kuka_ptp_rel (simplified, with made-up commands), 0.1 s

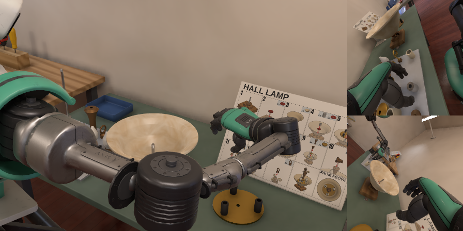R joints 84 83 -83 86 159 -69 -108, 491 -339 994, 34 47 -82, 0 87 50, 50, tips 15 14 125, 21 79 125, 5 79 125, -13 80 121, -27 81 110. L joints -33 53 18 130 76 -59 -44, 316 265 782, 0 0 -100, -54 84 0, 57, tips 15 -11 124, 24 -83 126, 6 -83 126, -10 -40 66, -21 -39 59. Torso joints 237. Base. Camera -200 -813 1504, 64 61 -47, 69 -72 1

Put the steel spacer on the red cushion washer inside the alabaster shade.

R: GRIP(50.2)
L: PTP_REL {A1 0.33, A2 -0.17, A3 -1.11, A4 -0.88, A5 -0.34, A6 0.71, A7 -0.67}
L: GRIP(47.7)
